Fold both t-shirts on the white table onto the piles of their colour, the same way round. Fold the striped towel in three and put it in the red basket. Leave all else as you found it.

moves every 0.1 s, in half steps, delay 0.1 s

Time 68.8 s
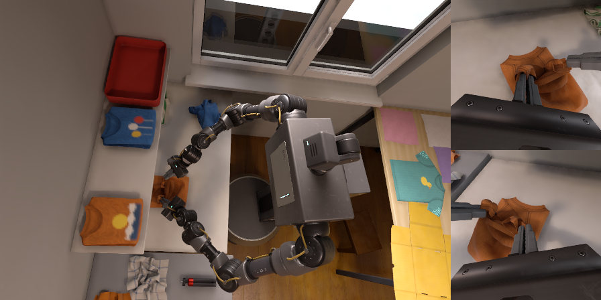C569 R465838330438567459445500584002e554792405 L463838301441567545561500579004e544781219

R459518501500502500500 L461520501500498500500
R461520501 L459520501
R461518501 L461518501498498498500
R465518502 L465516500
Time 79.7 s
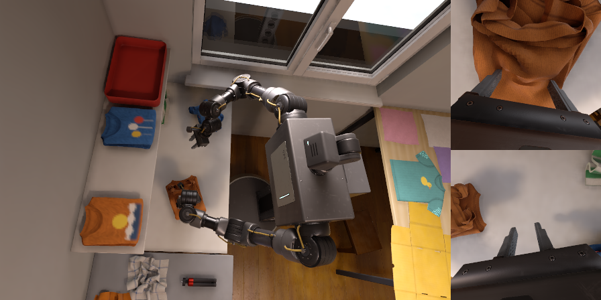C569 R499830376459590487469500595036e560774437 L498852298500600500596500528096e552790261

R512500494500504502500e502492509 L494504492500534500500e497500493
R513500497e499488512 L495502493500534500500e497500493
R511498496500504502500e498490510 L495502493500534500500e497498493
R511498496 L495504495500534500500e497500495
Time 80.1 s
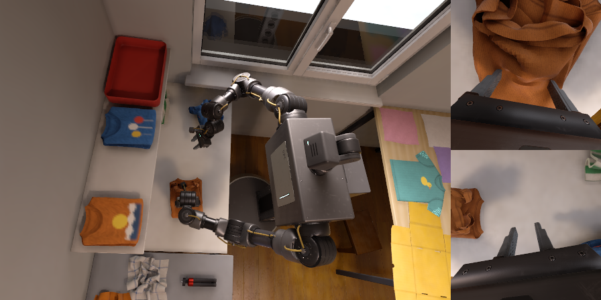C569 R501830375457590488472500596036e560773438 L497852296500600500600500504096e552790260

R513498497500504500500 L495504497500534500500
R513498497 L495504497500534500500e497498495
R512498494500504502500 L495502497500534500500
R513500497 L494502499500534500500e498500498
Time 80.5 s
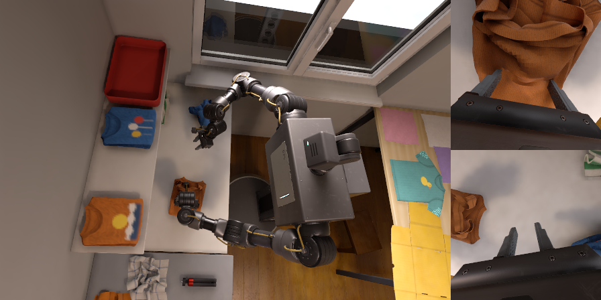C569 R504829374456589489475500597036e560772439 L495852296500600500598500480096e551789259

R513500497500504502500 L494504499500534500500
R511498496 L496504499500534500500e493496494
R512500494500504500500 L494502499498534500500
R512500494500504500500 L496502501500534500500e491494496
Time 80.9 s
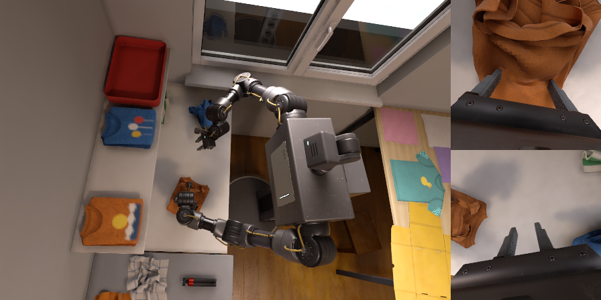C569 R507829373455589490477500597036e562773439 L494852296500600500590500457096e549788259

R511498496500504502500e499494506 L495504503500534500500e497498497
R513498497e496488509 L497504503500534500500
R513498499500504502500e494490507 L499502506500534500500
R511500496 L499504504500536500500
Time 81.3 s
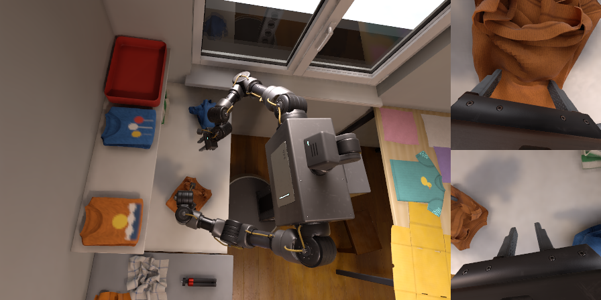C569 R510829372454588491480500598036e561772439 L493852297500600500577500436096e548787259

R509500496500504500500 L497504503500534500500
R509498496 L499502506500534500500
R511498496500504502500e495494503 L500502508500534500500
R511500496e495492505 L502502509500534500500
